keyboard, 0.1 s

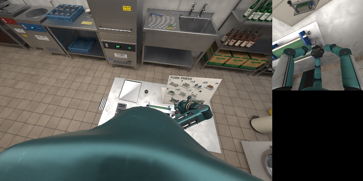R 337 722 199, 0 100 0, 45 0 -89, 42, tips 0 -29 153, 26 15 153, -25 14 153. Base. Camera 865, 0 88 48, 100 0 0

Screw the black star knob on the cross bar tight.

> x10 thumb 0 2 0 index -2 -1 0 middle 2 -1 0
